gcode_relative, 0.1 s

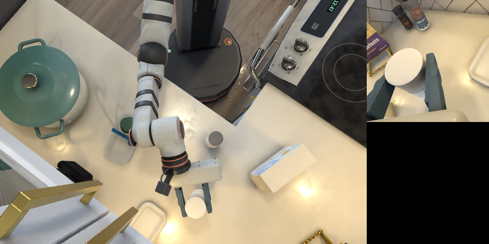R 724 -218 208, 92 5 -39, 1 -99 -12, 50. Camera 617 -210 936, -15 3 -99, 16 99 0

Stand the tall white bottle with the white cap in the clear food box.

G91 G1 X-12.4 Y-21.4 Z3.7 A0.5 B-0.1 C-2.9 S40.7
